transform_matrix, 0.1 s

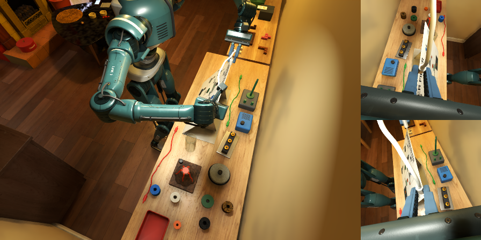R 454 -302 379, 6 74 -67, 100 -7 2, 13. L 457 -27 379, -1 -66 -75, -100 5 -4, 13. Base. Camera 498 -778 996, -20 49 -85, 93 36 -1
right matrix: 0.033 0.997 0.064 0.454 0.672 -0.070 0.737 -0.302 0.740 0.019 -0.672 0.379; gripper: 0.013
left matrix: -0.060 -0.998 -0.006 0.457 -0.746 0.049 -0.664 -0.027 0.663 -0.035 -0.748 0.379; gripper: 0.013
base: 0.000 0.000 0.000

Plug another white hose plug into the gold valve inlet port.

right matrix: 0.033 0.997 0.064 0.454 0.671 -0.070 0.738 -0.302 0.741 0.019 -0.672 0.379; gripper: 0.000
left matrix: -0.060 -0.998 -0.006 0.457 -0.746 0.049 -0.664 -0.027 0.663 -0.035 -0.747 0.379; gripper: 0.006
base: 0.010 0.001 0.000
